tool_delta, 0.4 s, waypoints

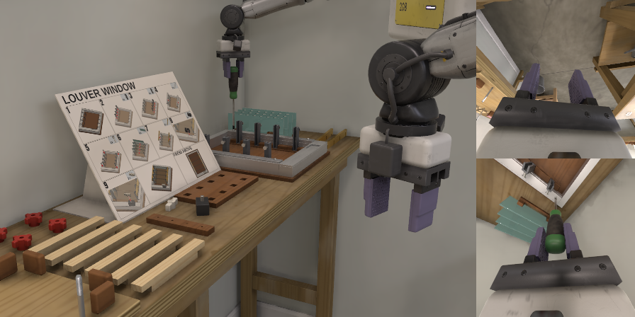R -16 223 1710, 0 100 -1, -95 0 -32, 29. L 198 253 627, 0 100 -1, 66 0 -75, 52. Base. Camera 453, 0 28 96, 100 0 0

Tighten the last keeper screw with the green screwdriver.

R502501504501499515491 L500501500 B500500500
